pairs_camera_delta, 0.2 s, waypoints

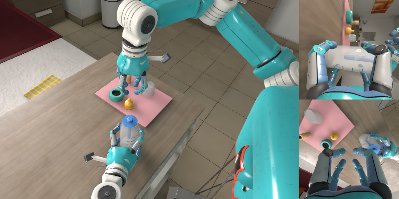R -55 -36 614, -13 68 73, -58 54 -61, 28, tips 0 -21 123, 21 0 123, 0 21 123, -21 0 123. L -64 115 649, 16 -57 81, -58 -72 -39, 76, tips 0 46 123, 45 0 123, 0 -44 123, -42 0 123. Base. Camera 611, 12 -67 -73

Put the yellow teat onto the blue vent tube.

R: position x=-4 y=-9 z=+29 rotation rx=+0.2 ry=+0.0 rz=-0.1 grip=+1 thumb thumb_x=+0 thumb_y=+0 thumb_z=+0 index index_x=+0 index_y=+0 index_z=+0 middle middle_x=+0 middle_y=+0 middle_z=+0 ring ring_x=+0 ring_y=+0 ring_z=+0 | L: position x=+0 y=+0 z=+0 rotation rx=+0.2 ry=+0.2 rz=-0.1 grip=-15 thumb thumb_x=+1 thumb_y=-20 thumb_z=-3 index index_x=-35 index_y=-3 index_z=-10 middle middle_x=+6 middle_y=+34 middle_z=-11 ring ring_x=+29 ring_y=-3 ring_z=-8
